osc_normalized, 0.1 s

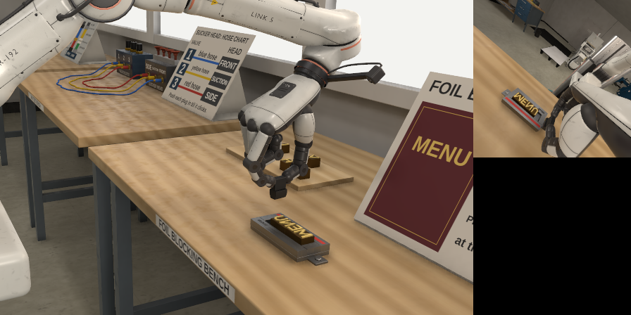R 586 -204 70, -2 1 -100, -100 -8 2, 9, tips 24 45 155, 25 85 157, 9 64 89, -15 61 80, -31 59 73. Camera 52 -937 393, 50 81 -29, 86 -52 3

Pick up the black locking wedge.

[-0.043, -0.047, -0.032, 0.002, 0.008, -0.058, 1.00, 0.000, 0.000, 0.000, 0.000, 0.000, 0.000, 0.000, 0.000, 0.000, 0.000, 0.000, 0.000, 0.000, 0.000, 0.000]
